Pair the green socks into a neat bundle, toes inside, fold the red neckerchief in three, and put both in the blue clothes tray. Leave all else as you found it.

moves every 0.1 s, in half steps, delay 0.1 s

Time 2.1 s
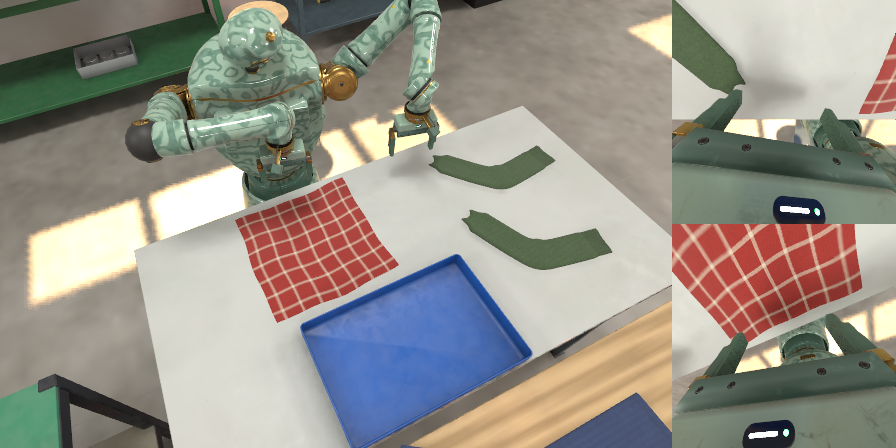C555 R460714431501600500402501480110e389658416 L549722466500600499402500479110e552642535

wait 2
L498502501500496503500e505510504
L498504501499492506500e516524509
L497508500498490511500e526540513
R500498503 L493512497498486514500e534556513
L490518492498484518500e541572510
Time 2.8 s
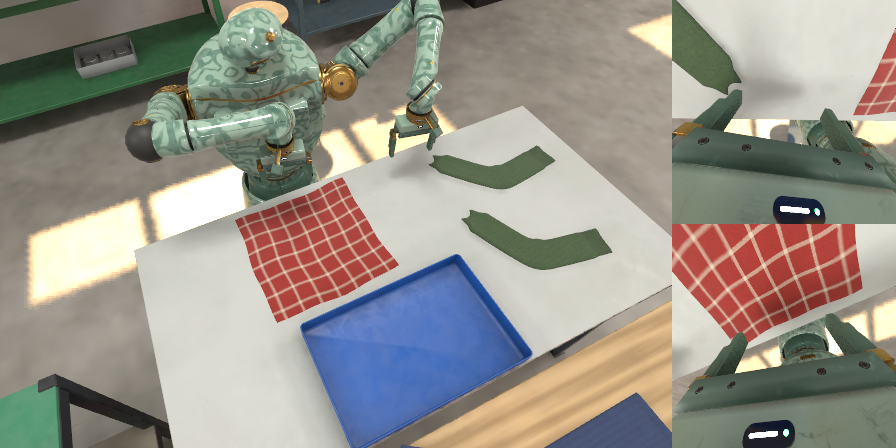C555 R460714431501600500402501480110e389658416 L548723466493600498404492472110e557650537

L485520486499484520500e546586502
L478522479501484522500e548598491
L468524471503488522500e549608476
L462524463505492521500e544610452
L457520452506498515500e539604434
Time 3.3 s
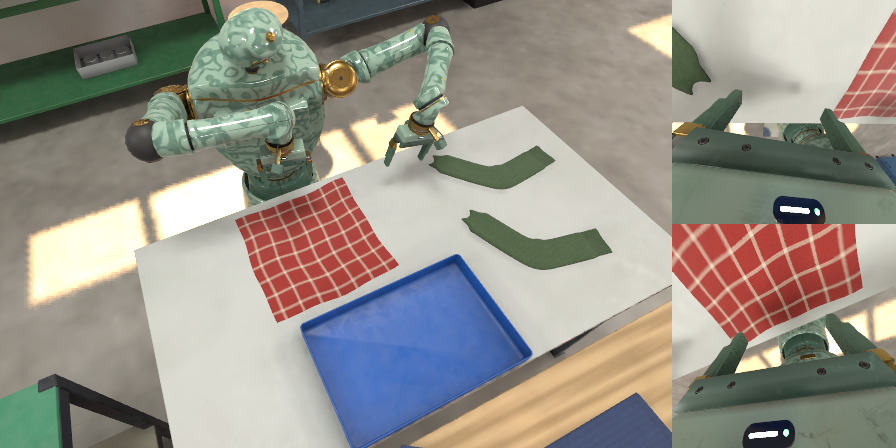C555 R460714431501600500402501480110e389658416 L543729461475597497411476461110e567670535

L451514444508502511500e531594412
L446506437506506505500e522584396
L444498434506510498500e510566385
L442486431503514490500e498542372
L442480431501514484500e488522372
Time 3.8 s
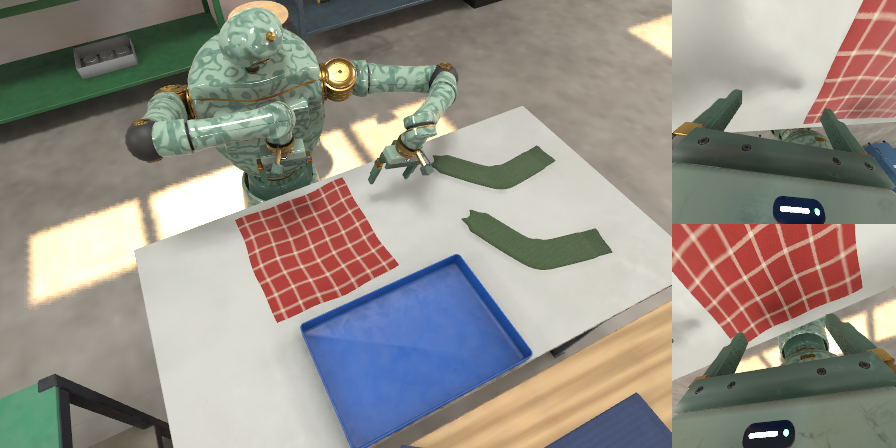C555 R461714431501600500402500480110e389658416 L530731445470595504411473463110e574693512

L445476436498512480500e479504380
L451470441496512476500
L456466448493510476500
L461468454491508477500
L466472463491508480500
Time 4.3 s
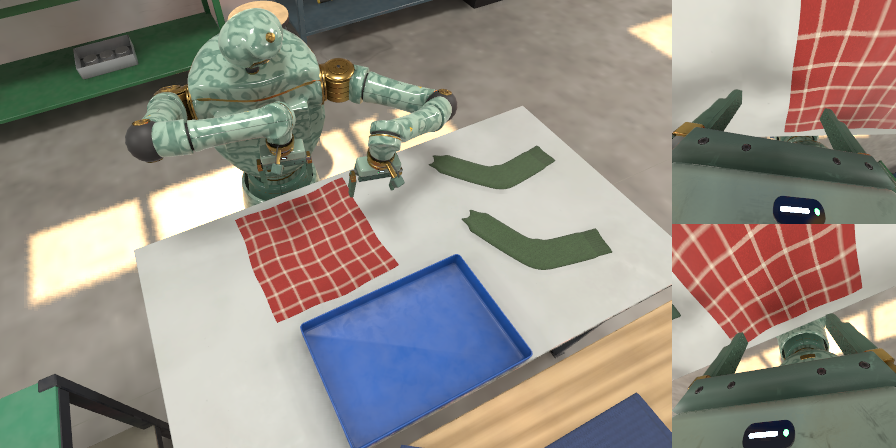C555 R460714431501600500402500480110e389658416 L517724429489599505404491474110e568693481

L476476473491506484500e475482454
L485482482493504490500e481490469
L491490491497502495500
hold
hold
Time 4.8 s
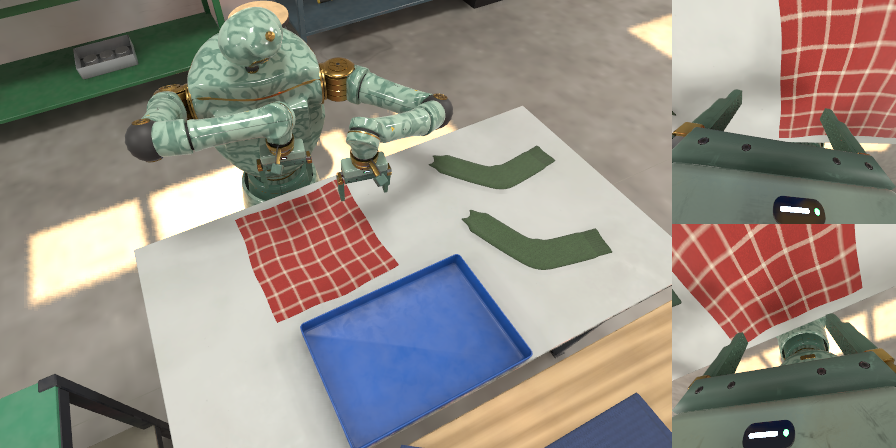C555 R460714431501600500402501480110e389658416 L512720424500600500403500478110e562689470

hold
hold
hold
L500498503
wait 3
B500501500
B500505500
B499511500
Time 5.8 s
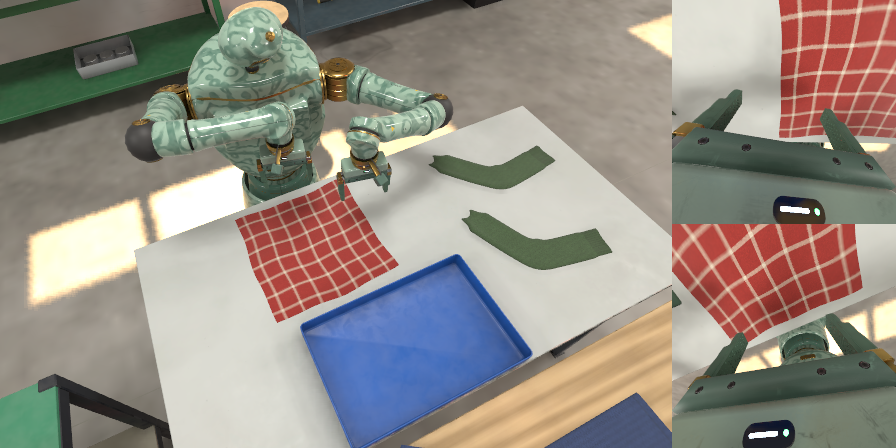C555 R461714431501600500402501480110e390658416 L512720424500600500403500478110e563689470

B499517501
B499523501
B499528501
L501500502 B498534501
B498540502
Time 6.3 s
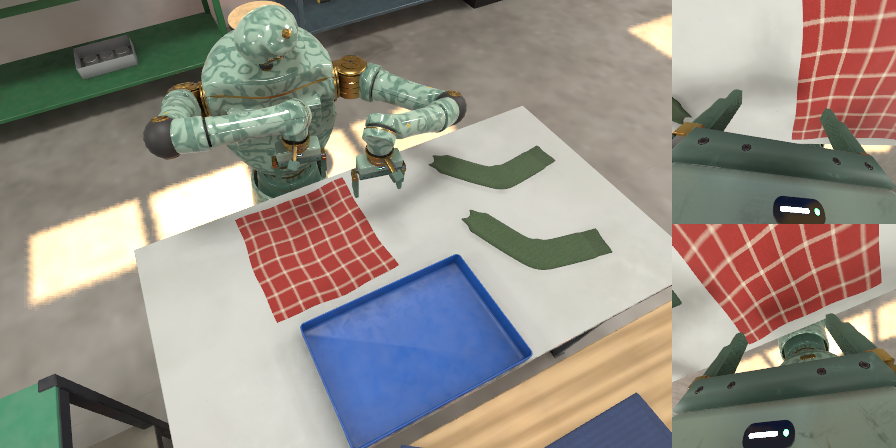C555 R472714434501600500402501480110e399658418 L523720427500600500403500477110e572689473

B498544502
B497548502
B497553502
B497556503
B497559503
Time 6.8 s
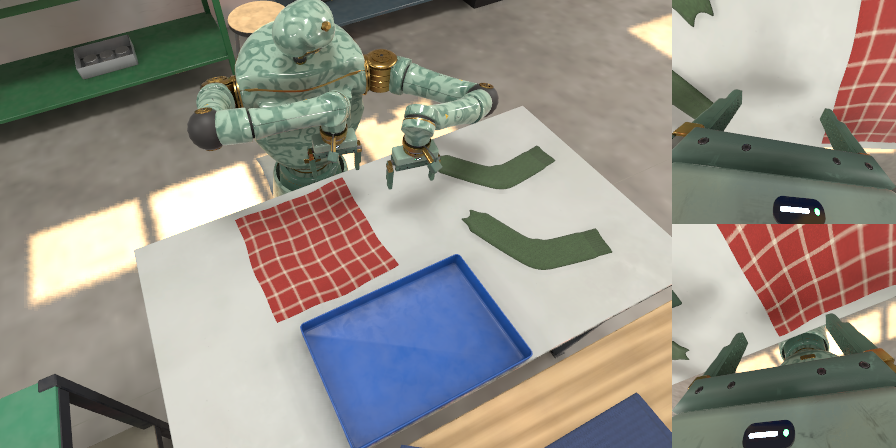C555 R500714442501600500402501479110e429658425 L551720435500600500403500476110e601689482

B497561502
B497563502
B497564503
B497565503
B497564503
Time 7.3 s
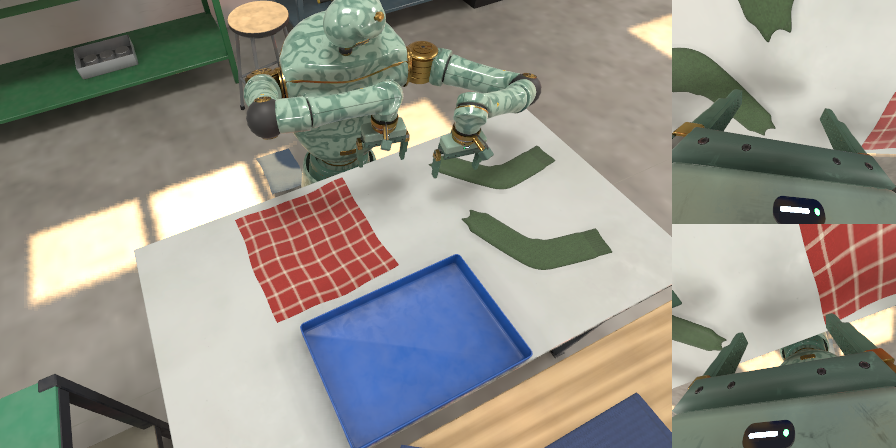C555 R529714450501600500402501478110e455658432 L581720444500600500403500476110e627689490

B496563503
B496562502
B497561502
B498558503
B497554503
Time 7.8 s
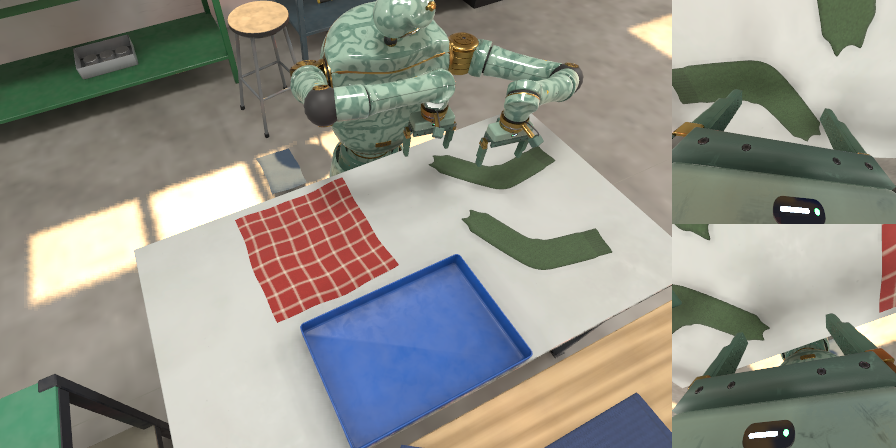C555 R561714459501600500403501477110e487658441 L613720454500600500403500475110e659689500

B497551502
B498547502
B498542502
B498537501
B498532501
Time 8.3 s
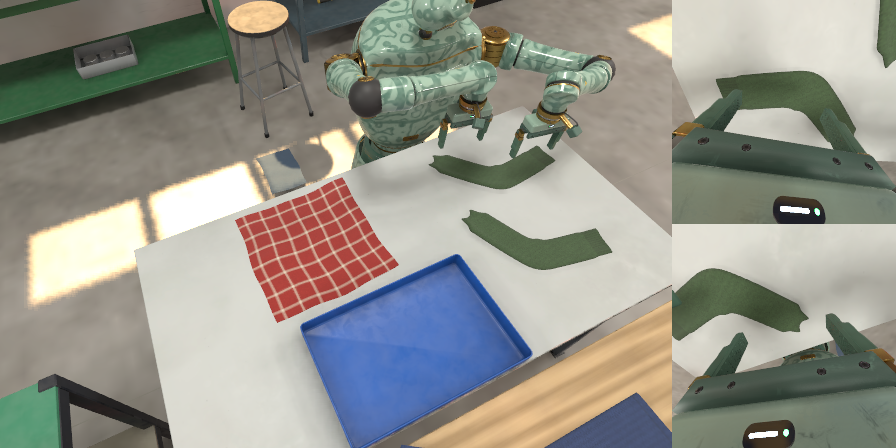C555 R586714466500600500403500476110e513658448 L638720461500600500403500474110e684689508

B499526501
B499520501
B499514501
B499508500
hold
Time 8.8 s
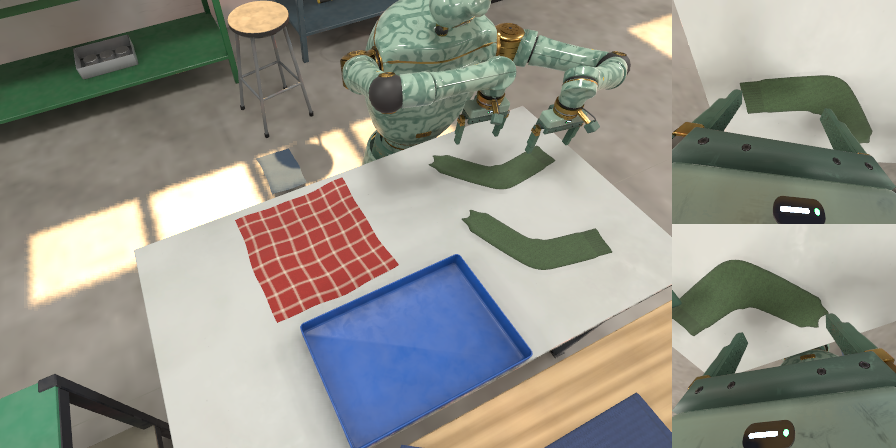C555 R597714470500600500403500476110e526658451 L648720465500600500404500474110e696689513

hold
hold
hold
hold
hold
R498504487500508500460 L507502483497500500460
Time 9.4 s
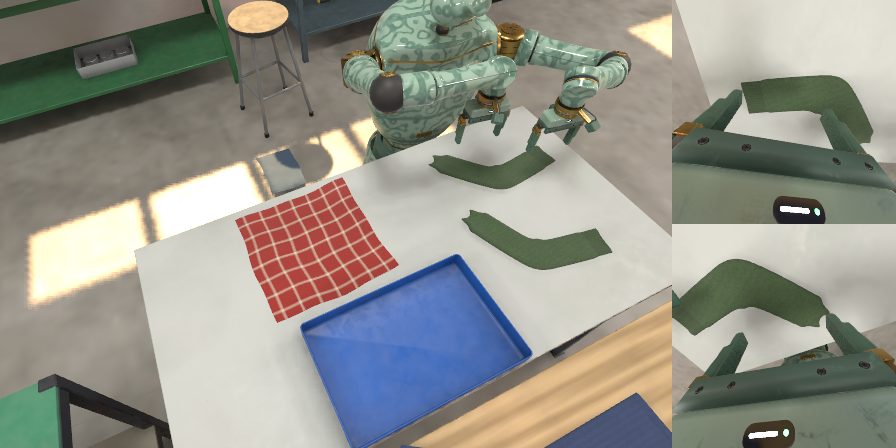C555 R597714470501600500403501476110e526658452 L649720465500600500404500474110e697689513

R497512471500518500460 L516508460494500499460e497506492
R494522450500530500460 L526514433489500498460e491514484
R494528436500538497469 L534518413485502496469e484528474
R493530424500544497500 L540520396483502497500e477544467
R491532421499548498500 L541522388480502497500e471550462
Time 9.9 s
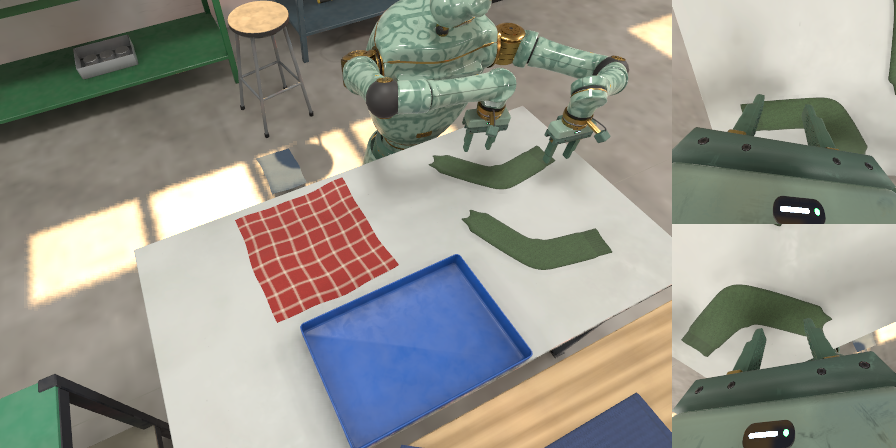C555 R596718460501600500400501495046e524661449 L654722452501600494403500474046e695692509

R491532418499550498500 L543522387478502496500e464552459
R493534420499548498500 L544520389478502496500e458552458
R493532420499548498500 L544520389478500496500
R493534420497548500500 L544522389479500495500
R493532424496546498500 L542520392479502495500e443530454
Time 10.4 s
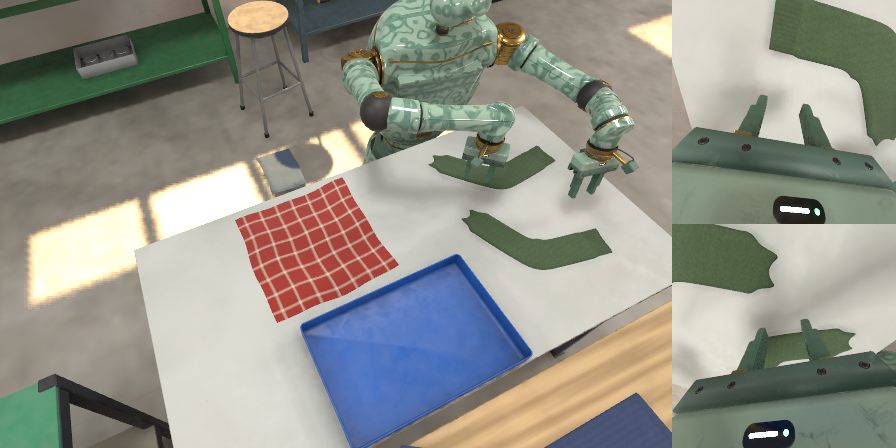C555 R594727439502600500408502538046e520668447 L665729423503597478403497476046e685704498

R492530430496542498500 L539518402482502495500e446516457
R494522446499534498500 L532514424485502496500e458504468
R497514461499524498500 L524508444488500496500
R499506481497512500500 L514502471490500497500
hold
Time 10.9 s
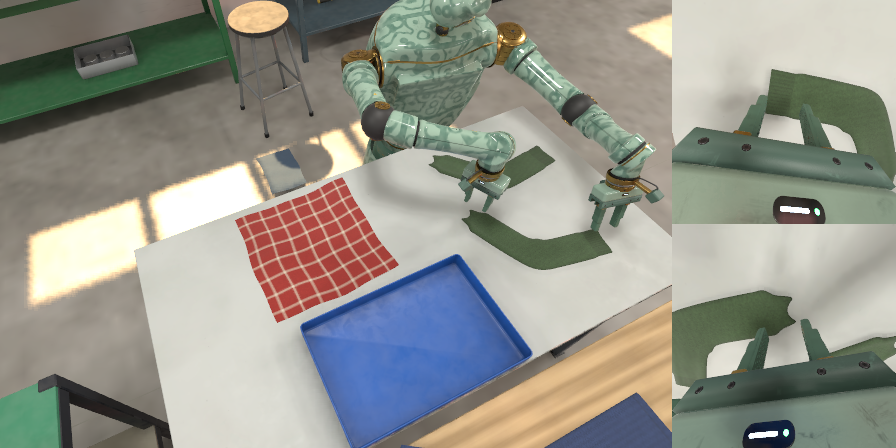C555 R592734423503600498426503567046e521674445 L674734401504594467403497477046e672706488

R500498500
R500498500500500500500 L500498500
hold
hold
hold
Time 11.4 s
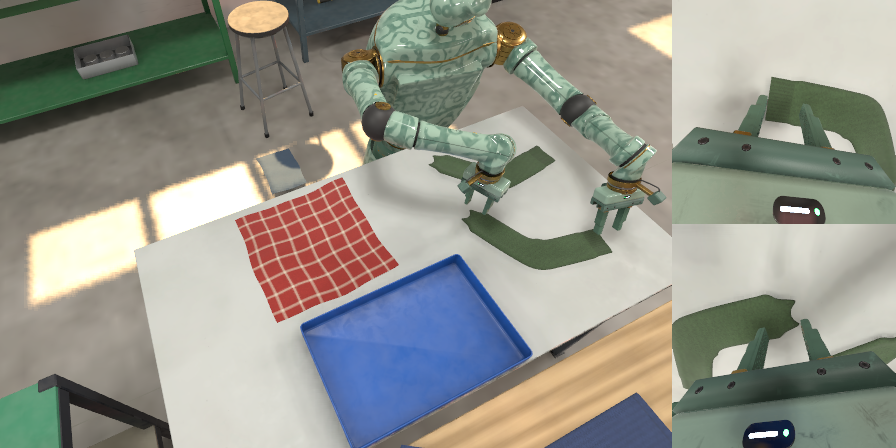C555 R592734422503600498427504568046e522674445 L674734400505593464403497477046e672706488

hold
R500498503
R501496504
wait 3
R500516500 L501514502
R502536499 L502532503
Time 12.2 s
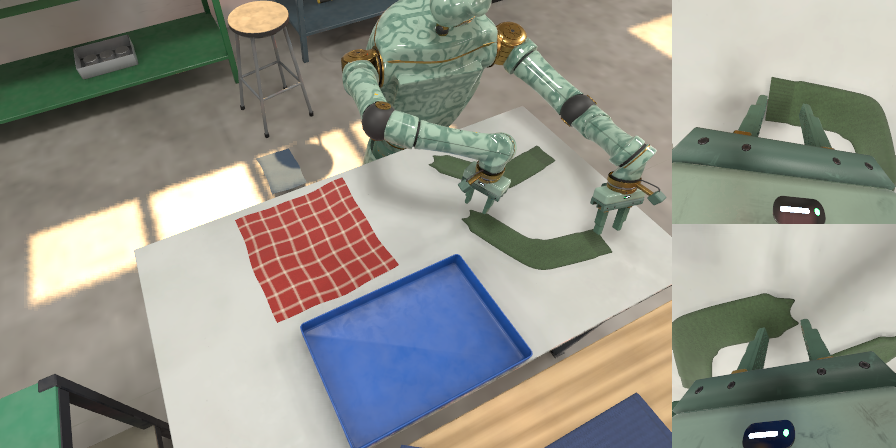C555 R592734422503600498427504568046e522674445 L674734400505593464403497477046e672706488

R503558498500498500500 L505552504500498500500
R506568498 L505560504
R504560499 L503554505
R500540500 L502538503498500501500
R498520501 L501518502
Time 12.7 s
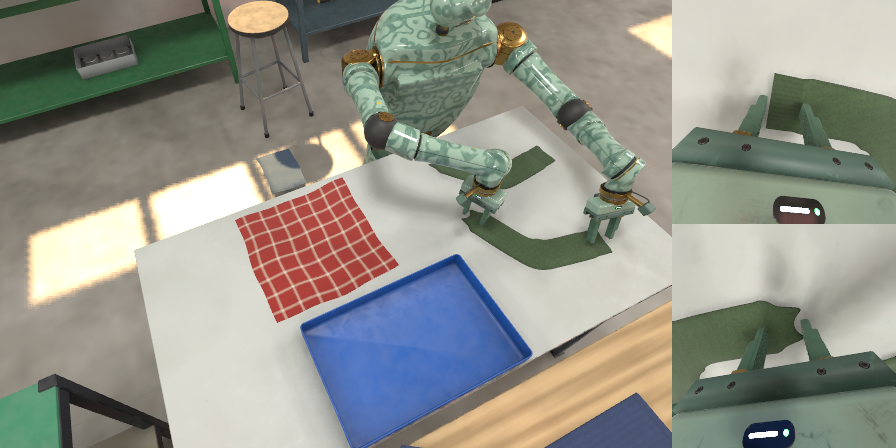C555 R593748421503600498427503568046e523682444 L675747400506593465403497476046e673713490

hold
hold
R502508499501500502492 L494504499502500499492
R505504494 L489502498
R507504493500500500492 L488502496502500499492
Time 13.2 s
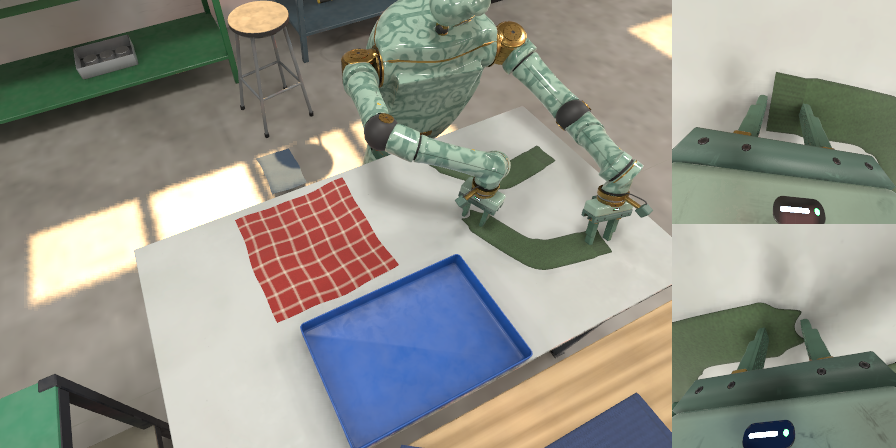C555 R594748421503600497427504568039e524683444 L675748401505593464403496476039e673714491

R507504493 L489502495
R507504495500500500492 L490502497500500500492
R507504495 L490502497
R507504495501500502492 L490502497500500500492
R505504494 L489502498
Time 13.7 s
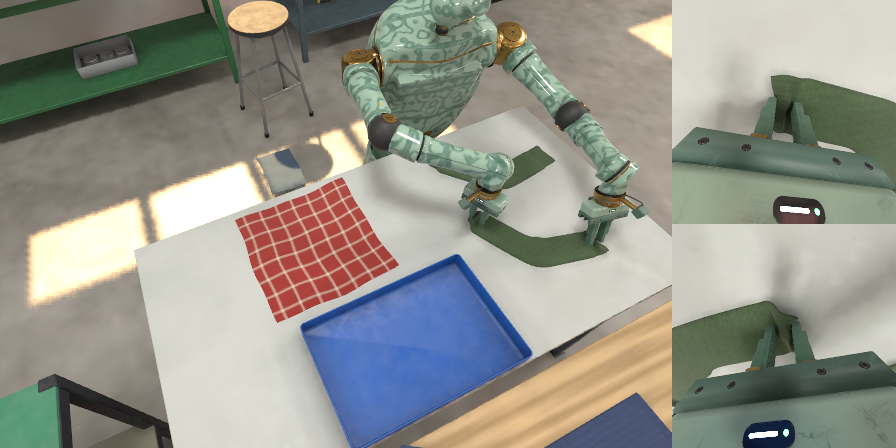C555 R595748419503600497427504568023e526683445 L673748400505593464403496476023e672714490

R505504494500500500494 L489502498500500500494
R507504493 L489502498
R507504495500500500497 L492502499500500500497
R505504497 L493502497
L496502498503500500497
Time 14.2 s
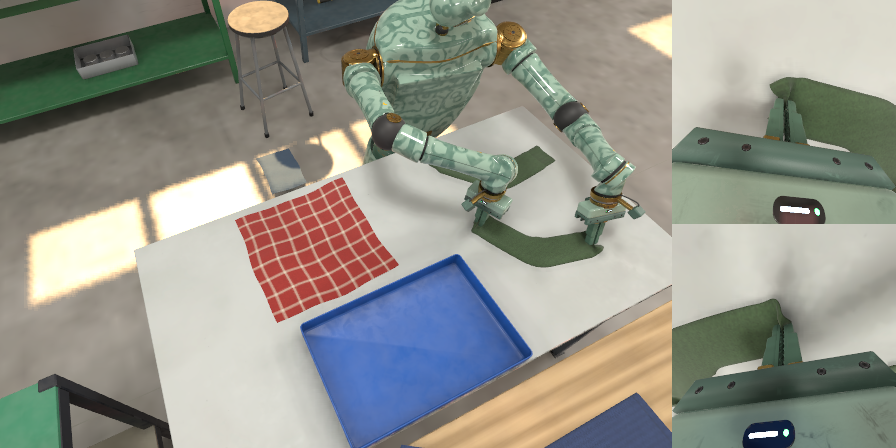C555 R597748418503600497427504568003e529683445 L671748399506593464403496476004e671714489

R499502498 L497500500
R499488498500500500497 L498486501500500500500
R500472500 L500472500
R500458500 L500462500
R498458501 L498462501
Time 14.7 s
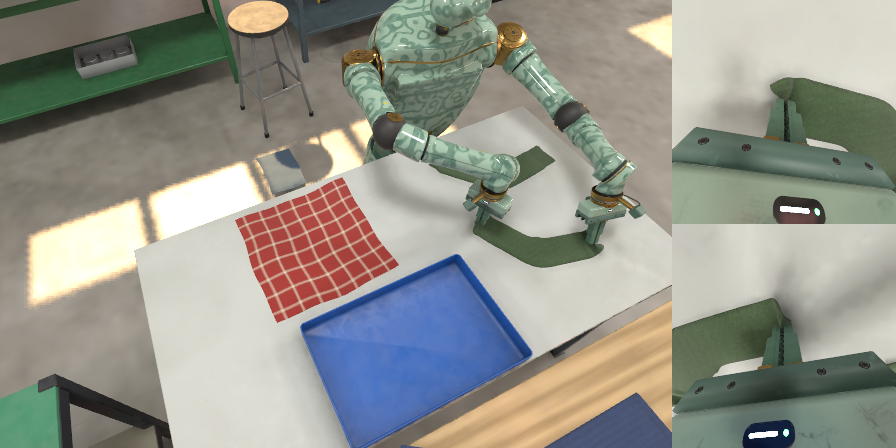C555 R598746417503600497427504568003e529682445 L670746399505593464403496476004e671713489

R498474501 L498474501
hold
hold
hold
R497480510500498500500 L498480514502500499500
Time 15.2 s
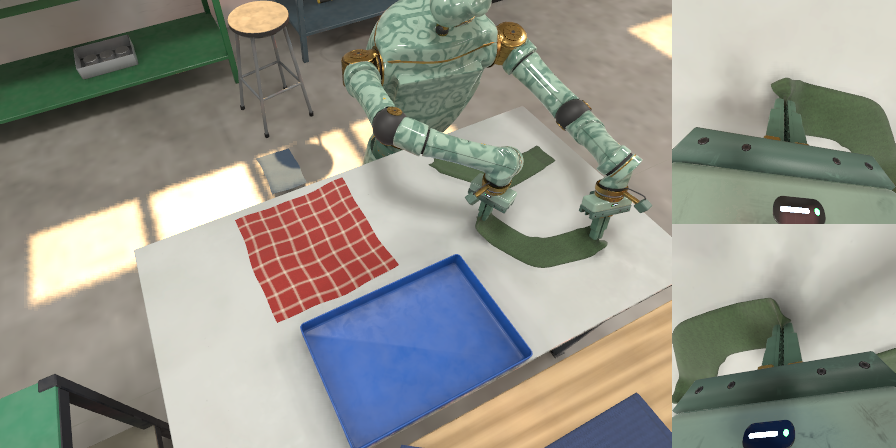C555 R597740417503600497427504568003e529679446 L670741399505593464403496476004e670710488

R494458519500496500500 L495460528503498500500
R489436532500494500500 L492438547507494503500
R485428542501492502500 L489428564510492503500
R482434554501490502500 L484434582514490502500
R479450564501488502500 L483452595515488504500
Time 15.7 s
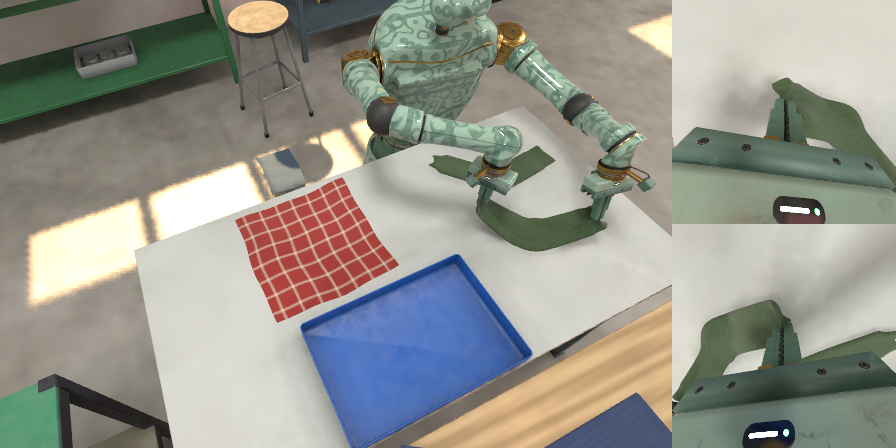C555 R595727424503600497423504564003e525671446 L668728409506595468404496472004e675708490

R476472570500486500500 L480472604516486506500
R474488574503486500500 L479490610519486509500
R472500576503486500500 L479502613520486508500
R474504574503486500500e471506496 L480508614520486508500
R474506574501486502500 L478508615519484509500
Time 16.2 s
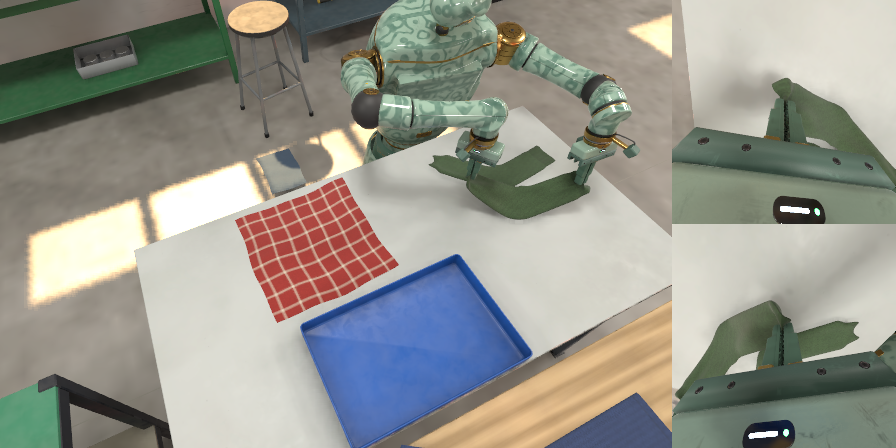C555 R589723442504600498416504554003e515665447 L663723436504598481408497460004e689701503

R475508576501486502500 L477508614519484509500
R476512573500488500500 L479512610517486510500
R477518572502488499500 L480518604516488509500
R483530566503490500500 L486530591512490506500e523508554
R487542558501492502500 L488540577509494506500
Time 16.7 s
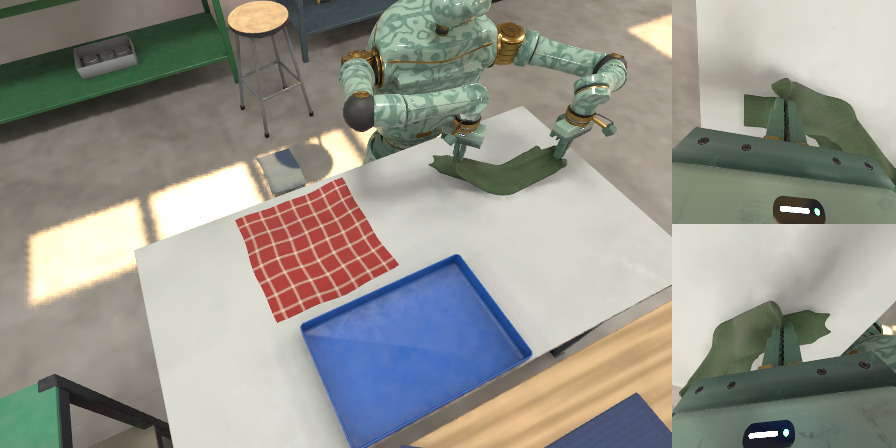C555 R583726461504600498411505544003e510667446 L658727463499600494414496449004e700695519

R490550549 L490550563508496504500
R494552543 L494554551
R495552538 L494554541
R497552534 L497552534
R496548529 L497548531
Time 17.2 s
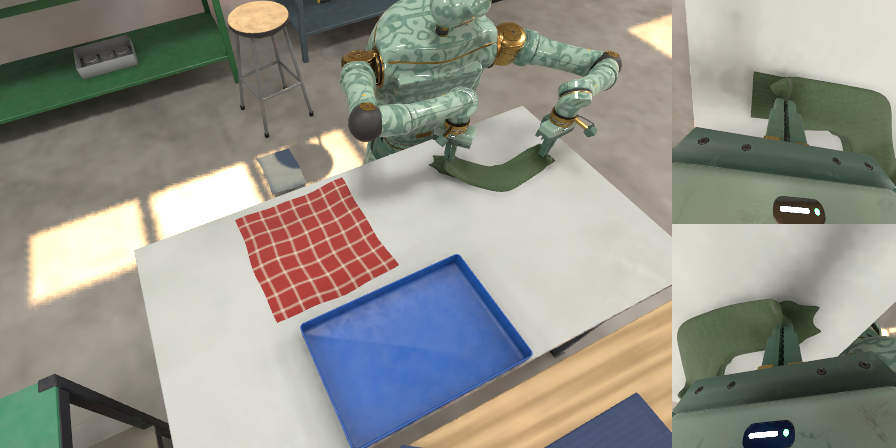C555 R581739473503600498410504542003e513674445 L656740477497600498415497447004e704700530

R498542526 L497542527
R499526516500498500500 L497524517
hold
hold
hold
hold
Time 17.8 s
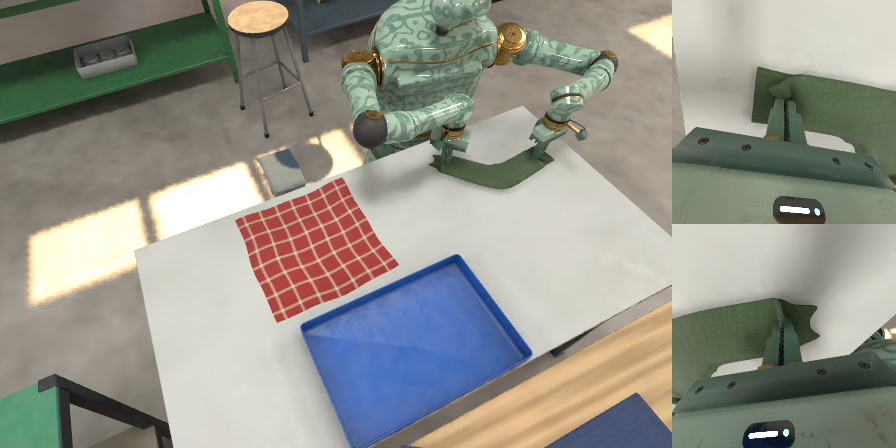C555 R581747477503600498409504542003e516679444 L655747481497600498415497447004e704703536

hold
R499500498
hold
R500500500
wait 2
R489494505500500497540 L512498506500498503540
R480492509499500496540 L522498514499498506540
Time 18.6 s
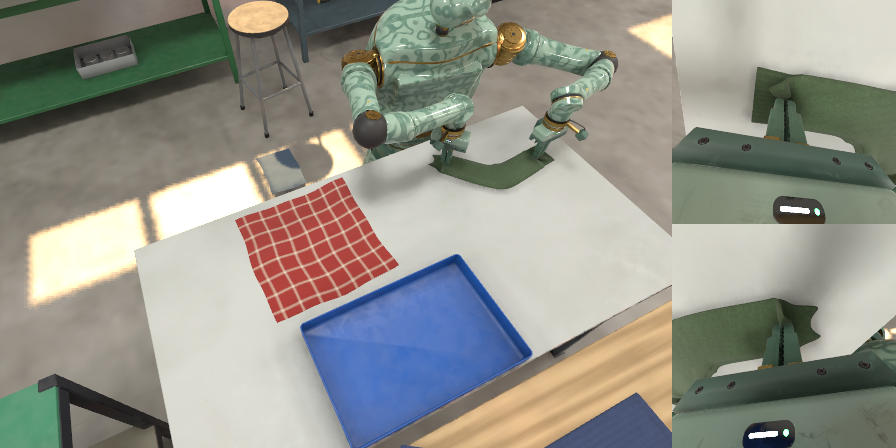C555 R581747476504600498409504542005e516680444 L656747481497600498415496447010e704703536

R475494513498500497528 L526498516496500505522
R478502511498500497500 L522504514
R487512506 L515514507498500501500
R494520502 L505520504
R498514501 L501516502
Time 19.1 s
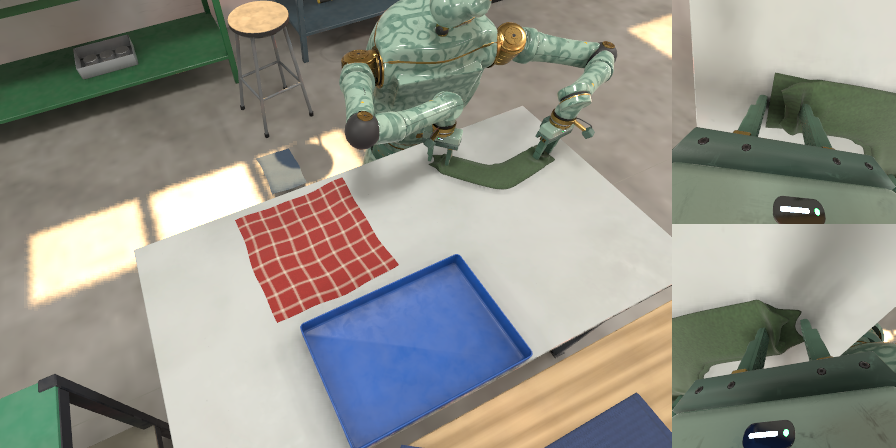C555 R576748479507600497409507542046e511680443 L661748484494600496416493447047e706701545

hold
L500514503501500502500
hold
hold
R506504498500500500492 L497510500501500502492
R509504496 L492506496
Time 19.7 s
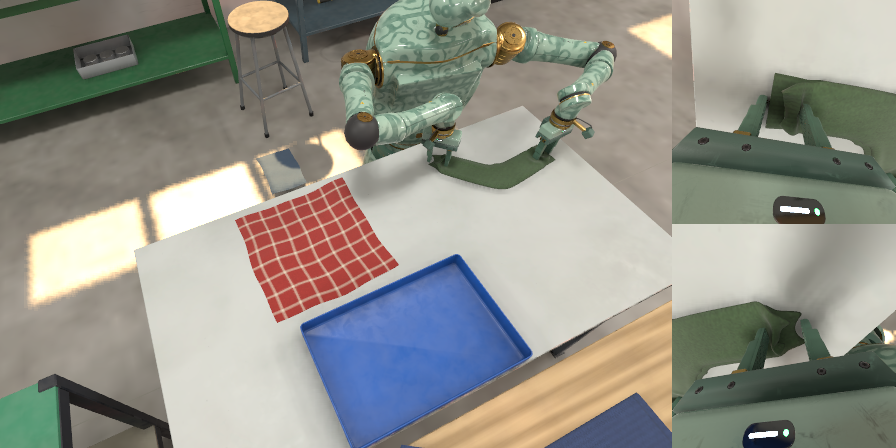C555 R576748479507600497409507542043e511681443 L661748484494600496416493447046e706701545

R511504495501500502492 L490506492501500502492
R511502495 L488506494
R509504496501500502492 L489506495500500500492
R509504496500500500500 L492506496
R508504497500500500492 L492506496500500500492
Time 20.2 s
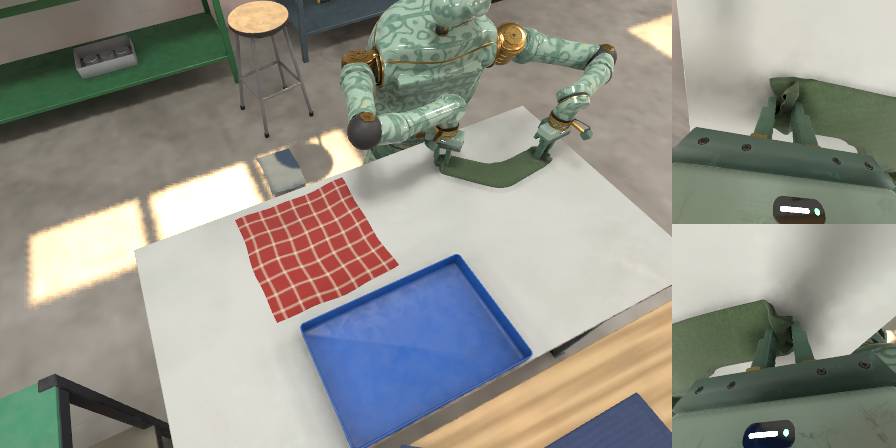C555 R578748478507600497409507542022e513681443 L659748483493600496416492447022e705702542

R509504496 L491506494
R509504496501500502494 L491506494502498499494
R509504496 L491506494
R507504495500500500497 L492506496502500499497
R507504495
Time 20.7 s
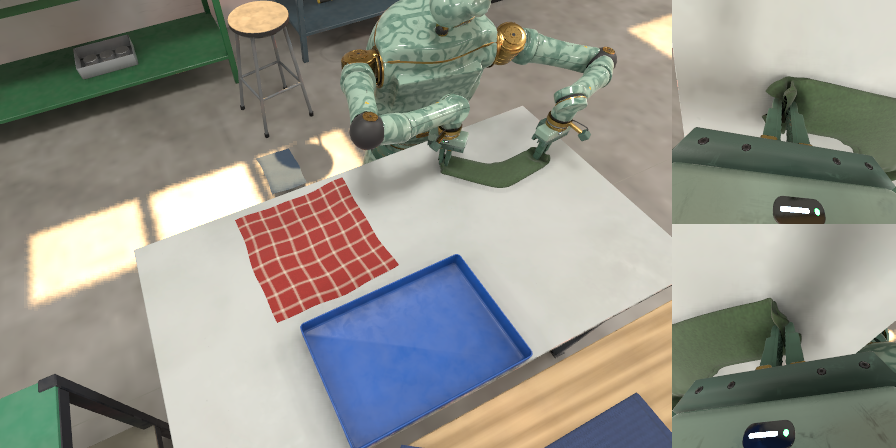C555 R580748477506600498409507542006e514681443 L657748482494600496416492446009e705703540

L496506498
R504502499 L497506500500500500500
R510490498500496500500 L497504500500500500497
R518474495501494502500 L500500500
R523464494501492502500 L500498500
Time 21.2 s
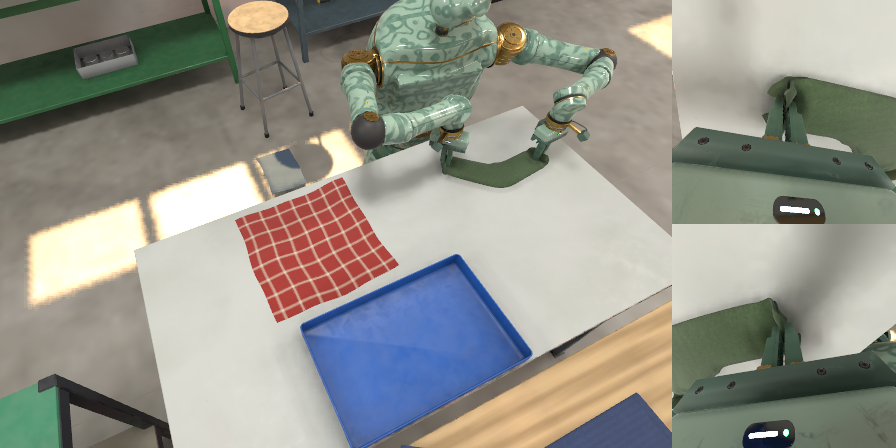C555 R582747476507600497409507541005e515680444 L656748481494600496416493446006e705703539

R522464497501492502500 L500496500
R513478498 L498496501
hold
R500498500
hold
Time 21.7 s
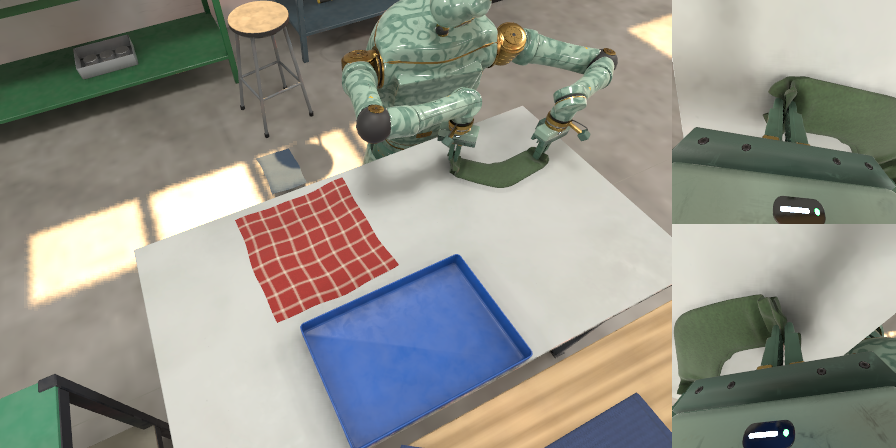C555 R586741475506600498407506537005e518676444 L656747481494600496416493446006e705703539

R503498500500498500500
R518488497500494500500
R536478492500488503500
R551470486500482503500
R562470484500478503500
R569486483501474502500
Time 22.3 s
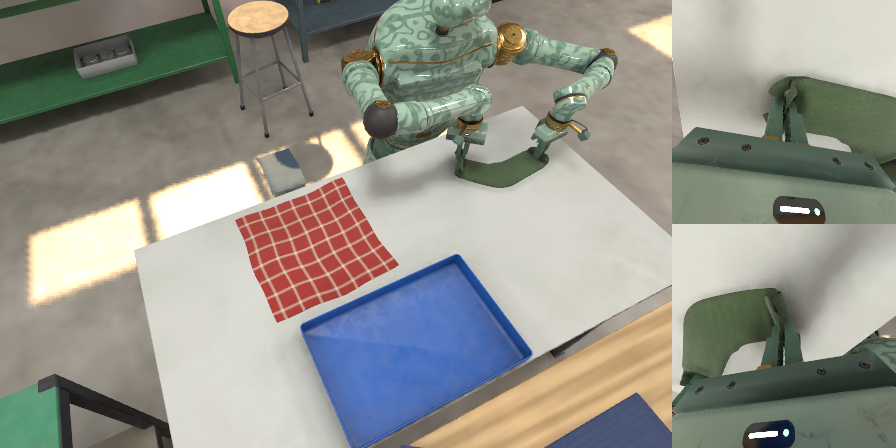C555 R592737473504600499404504529005e524673446 L656747481494600496416493446006e705703539

R571508482500474503500
R569528483500476503500
R563538485500478503500
R551542489501482502500
R538538491500486500500
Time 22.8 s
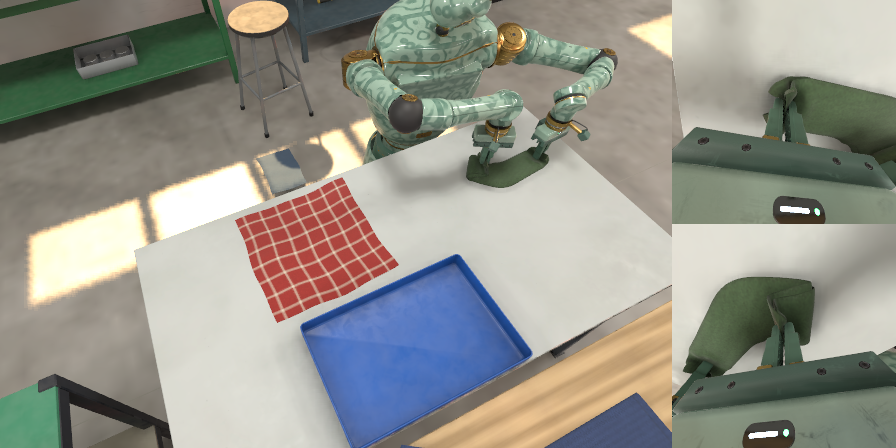C555 R610740469501600500400501508005e540674450 L656747481494600496416493446006e705703539

R520524493
R506508498499496498500
hold
hold
hold
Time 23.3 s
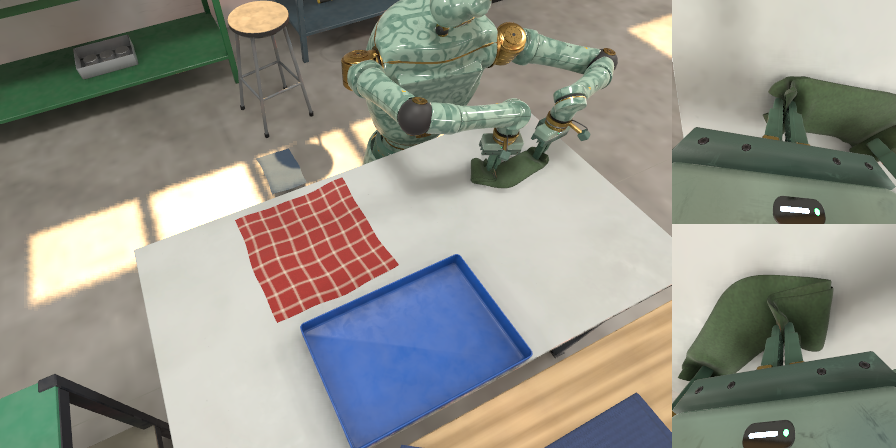C555 R615745467501600500400501501005e545677452 L656747481494600496416493446006e705703539

hold
R503502500500500500515
R508502501
R523502501
R540502501
R552502500
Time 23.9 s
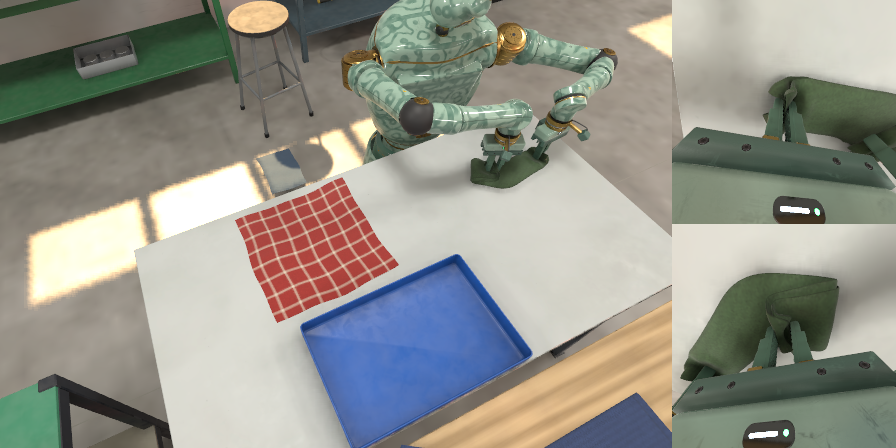C555 R617745467501600500400501501020e547677453 L656747481494600496416493446006e705703539

R552494500
R542468500
R526440499 L498498501
R494424495 L494494499
R459428490 L493490497500502500500
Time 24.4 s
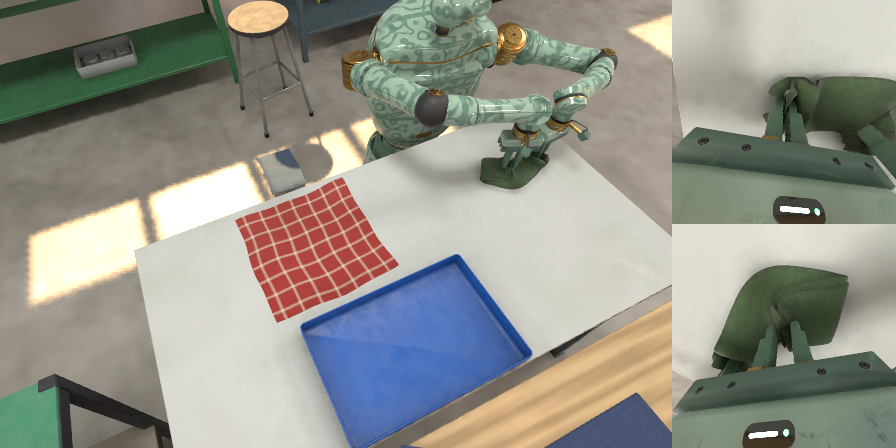C555 R628739467500600501400500501020e557675459 L656747481494600496416493446006e705703539

R420450483500500500500e422468462 L489486495
R396474480e401484452 L485484496500504500500
R383488477 L482482495500504497500
R382490478 L481478494502504496500
R385492478 L473472490504506495500
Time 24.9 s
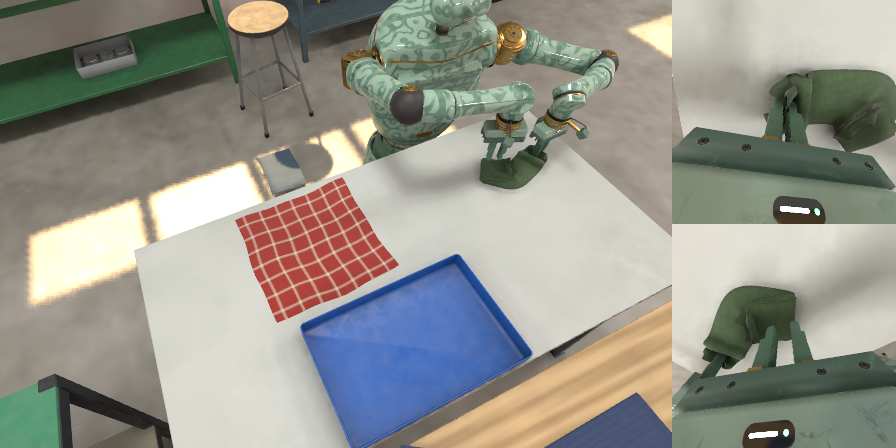C555 R609728463501600500400501501020e537667451 L653744480494600497415493448006e704702535

R387492479 L465468485506510491500
R390492479 L457462484507512485500
R394492481 L451456483509512481500
R400492482 L447454481508512480500
R400492482 L445458480508512480500e450424411
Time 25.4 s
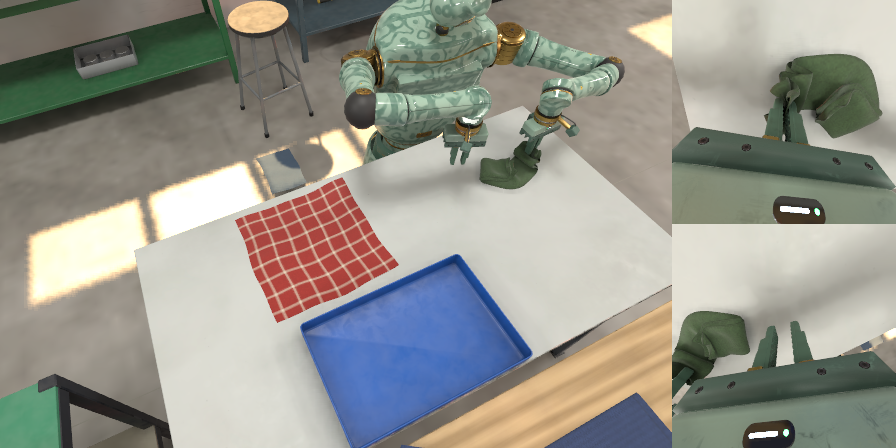C555 R580726457501600500400501501020e508665447 L644735476503600502410504456006e699696517

R401494481 L445468480509514479500e443418418
R404494482 L445480480509514479500e430414425
R408494484 L442496480510514476500e418428425
R412494486 L441510478507516475500e408448428
R416494485 L441522478507516475500e403472431
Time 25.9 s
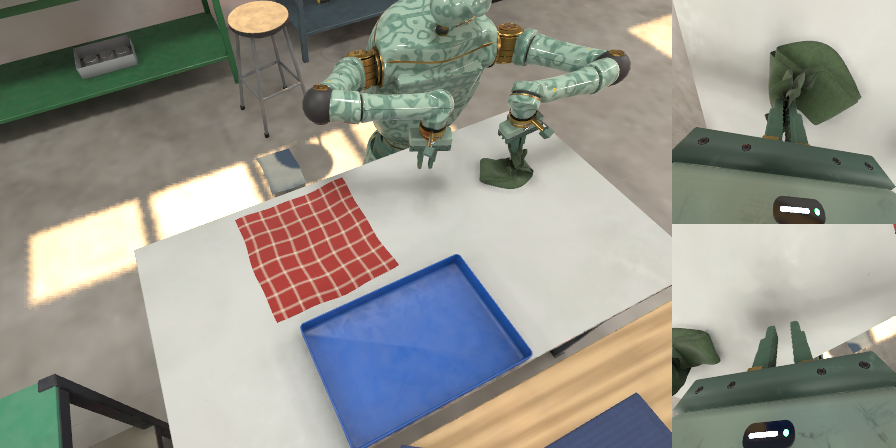C555 R556724452501600500400501501020e483665453 L629729471524597509409526468006e682676495

R421494485 L441528478507516475500e399488436
R428494487 L445532480506514477500e399490446
R434494490 L449534482502512479500e407494458
R444494490501500502500 L455534485503512483500
R454496491 L464530486502510486500
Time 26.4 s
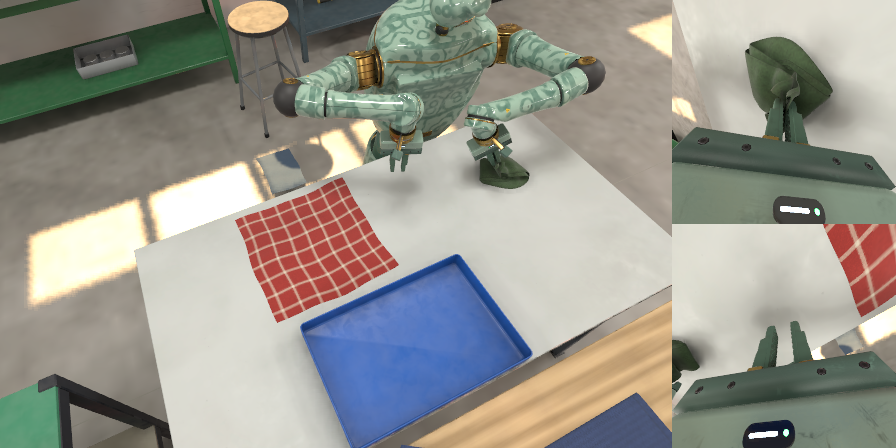C555 R536723448501600500400501501020e465667462 L614736465546588510414547481006e656671480

R472498495 L477518492500506493500
hold
hold
hold
R500500500
